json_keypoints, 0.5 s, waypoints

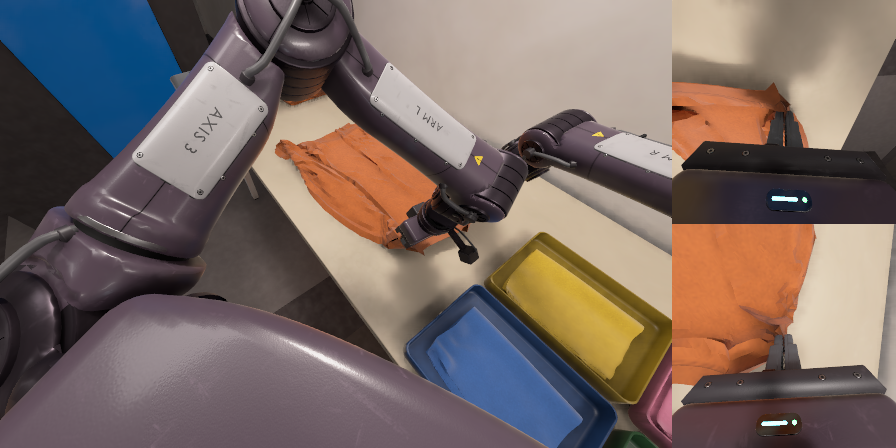R 690 -135 96, 40 6 -91, 83 -45 33, 2. L 466 0 97, 14 21 -97, -79 62 2, 2. Base. Head 25 55. Camera 122 29 598, 52 24 -82, 42 -91 0
{"right": {"points": [641.7, -141.9, 206.0, 680.6, -129.6, 92.6, 698.9, -139.5, 99.9]}, "left": {"points": [449.5, -25.1, 213.5, 457.3, 6.4, 97.5, 474.8, -7.3, 97.1]}, "base": [0.0, 0.0, 0.000], "head": [0.436, 0.961]}

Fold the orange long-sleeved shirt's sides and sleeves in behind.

{"right": {"points": [640.0, -150.7, 194.5, 682.7, -129.0, 84.0, 696.1, -143.8, 88.2]}, "left": {"points": [445.0, -30.9, 201.2, 454.6, 2.7, 85.9, 474.8, -4.5, 87.5]}, "base": [-0.1, -0.1, 0.000], "head": [0.435, 0.961]}
